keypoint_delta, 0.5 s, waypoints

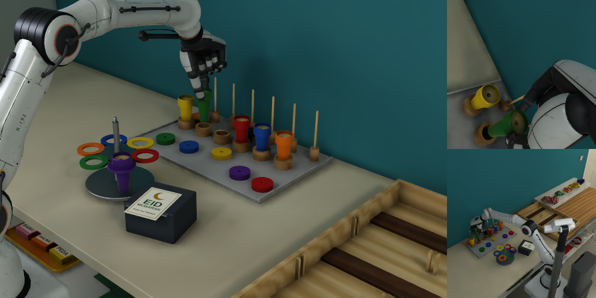R -54 634 1662, 18 98 0, 19 -4 98, 21, tips 22 37 176, 22 97 178, 9 63 90, -14 59 81, -31 59 73. Base. Camera 779, 0 44 90, 100 0 0

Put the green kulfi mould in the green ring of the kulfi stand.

R499487499503499515497501486t501515496i501486496m500501498r499502498l500501499 B500500500
